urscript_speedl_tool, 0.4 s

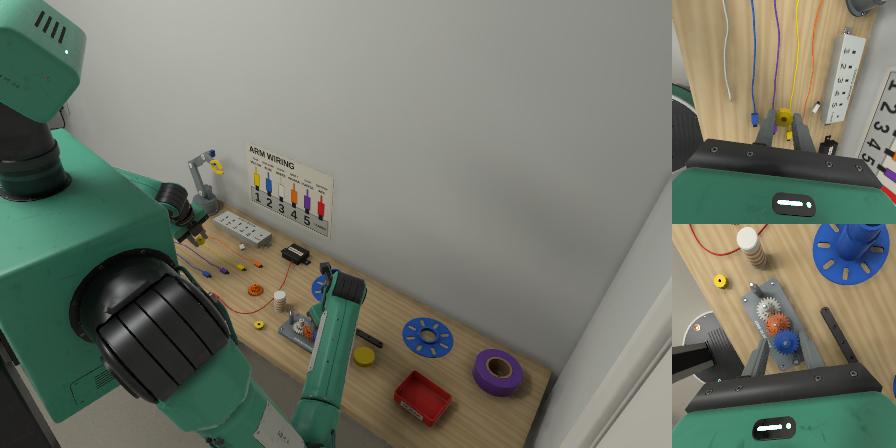R 11 890 791, -23 91 34, 83 0 56, 46. L -369 861 1083, 16 92 37, 64 -38 67, 25. Base. Camera 970, 3 59 81, 100 -5 0

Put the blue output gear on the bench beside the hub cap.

speedl(in_tool([-0.020, -0.001, 0.043, -0.03, 0.02, 0.01]), a=5) # right
rq_move(149) # right
speedl(in_tool([0.000, 0.000, 0.000, 0.00, 0.00, 0.00]), a=5) # left
rq_move(227) # left
set_base([0.000, 0.000, 0.000])
